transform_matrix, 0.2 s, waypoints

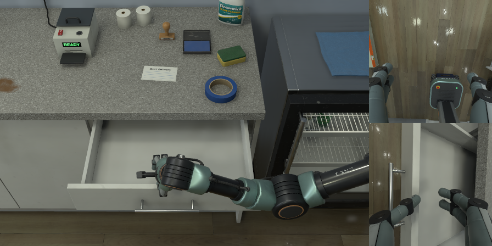R 699 -322 162, 27 -51 -82, 8 -84 54, 31, tips 0 -26 144, 12 22 145, -12 22 145. L 657 238 118, 0 0 -100, 0 -100 0, 126, tips 0 75 145, 12 -74 147, -12 -74 147. Camera 602 325 1172, 2 -64 -77, -100 -1 -1
right matrix: 0.960 0.078 0.269 0.699 0.210 -0.835 -0.508 -0.322 0.185 0.544 -0.818 0.162; gripper: 0.031; thumb: 0.000 -0.026 0.144; index: 0.012 0.022 0.145; middle: -0.012 0.022 0.145
left matrix: 1.000 0.000 -0.002 0.657 0.000 -1.000 0.002 0.238 -0.002 -0.002 -1.000 0.118; gripper: 0.126; thumb: 0.000 0.075 0.145; index: 0.012 -0.074 0.147; middle: -0.012 -0.074 0.147

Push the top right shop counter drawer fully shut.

right matrix: 0.964 0.045 0.263 0.713 0.203 -0.765 -0.611 -0.279 0.173 0.642 -0.746 0.140; gripper: 0.039; thumb: 0.000 -0.029 0.146; index: 0.012 0.028 0.147; middle: -0.012 0.028 0.147
left matrix: 1.000 -0.001 -0.002 0.657 -0.001 -1.000 0.002 0.238 -0.002 -0.002 -1.000 0.118
